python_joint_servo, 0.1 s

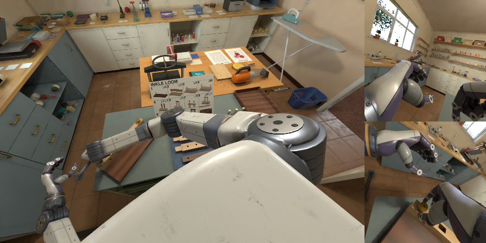R joints 53 -3 -86 68 25 -52 51, 527 189 957, 1 5 -100, 82 57 3, 16, tips 14 25 125, 15 68 126, 7 45 69, -10 42 62, -22 41 55. L joints -1 10 15 78 -56 35 116, 581 290 1006, 68 -67 -31, -70 -46 -55, 46, tips 15 -16 124, 20 -77 125, 4 -77 125, -13 -78 121, -28 -80 109. Torso joints 911. Base. Camera 107 -43 1611, 45 -34 -83, -61 -79 0
right.servo_j([0.921, -0.050, -1.509, 1.192, 0.445, -0.902, 0.883])
right.gripper.move(0.016)
right.move_thumb(0.014, 0.025, 0.125)
right.move_index(0.015, 0.068, 0.126)
right.move_middle(0.007, 0.045, 0.069)
right.move_ring(-0.010, 0.042, 0.062)
right.move_little(-0.022, 0.041, 0.055)
left.servo_j([-0.019, 0.167, 0.266, 1.358, -0.984, 0.619, 2.018])
left.gripper.move(0.046)
left.move_thumb(0.015, -0.016, 0.124)
left.move_index(0.020, -0.077, 0.125)
left.move_middle(0.004, -0.077, 0.125)
left.move_ring(-0.013, -0.078, 0.121)
left.move_little(-0.028, -0.080, 0.109)
torso.move(0.911)
base.move(0.000, 0.000, 0.000)

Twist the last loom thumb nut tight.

right.gripper.move(0.013)
right.move_thumb(0.001, 0.029, 0.125)
right.move_index(0.028, 0.064, 0.125)
right.move_ring(-0.010, 0.042, 0.061)
right.move_little(-0.021, 0.041, 0.054)
left.move_middle(0.004, -0.078, 0.125)
left.move_ring(-0.013, -0.077, 0.121)
left.move_little(-0.028, -0.080, 0.110)
